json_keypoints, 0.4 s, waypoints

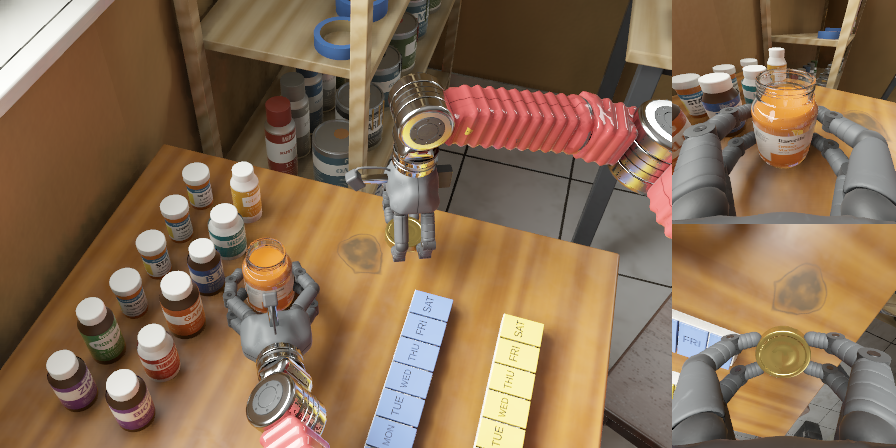R 590 -422 68, 1 0 -100, 42 -91 0, 43, tips 19 -31 138, 18 28 136, -18 28 136, -18 -30 137. L 754 -290 49, 46 -86 -22, -88 -47 0, 62, tips 18 39 146, 18 -39 146, -18 -38 146, -18 38 146. Camera 464 259 885, 21 -62 -76, -95 -32 0
{"right": {"points": [588.2, -422.4, 187.8, 576.4, -393.2, 67.7, 602.9, -450.4, 67.8], "thumb": [18.6, -30.6, 138.2], "index": [18.4, 28.4, 136.1], "middle": [-18.4, 28.3, 135.7], "ring": [-18.4, -29.9, 136.7]}, "left": {"points": [698.8, -186.7, 75.7, 717.8, -309.3, 48.8, 790.4, -270.3, 48.9], "thumb": [18.4, 39.2, 146.0], "index": [18.4, -39.2, 146.5], "middle": [-18.4, -38.2, 146.3], "ring": [-18.4, 38.2, 146.4]}}

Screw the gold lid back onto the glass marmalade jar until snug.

{"right": {"points": [707.1, -335.7, 247.0, 696.4, -316.8, 126.6, 725.8, -354.9, 127.6], "thumb": [18.2, -8.3, 129.2], "index": [18.4, -2.5, 121.3], "middle": [-18.4, -2.6, 120.9], "ring": [-18.4, 4.1, 119.1]}, "left": {"points": [699.3, -186.7, 74.5, 724.7, -305.8, 47.9, 784.3, -273.9, 48.0], "thumb": [18.4, 2.6, 134.4], "index": [18.4, 10.7, 124.6], "middle": [-18.4, 9.8, 128.2], "ring": [-18.4, -11.5, 125.9]}}
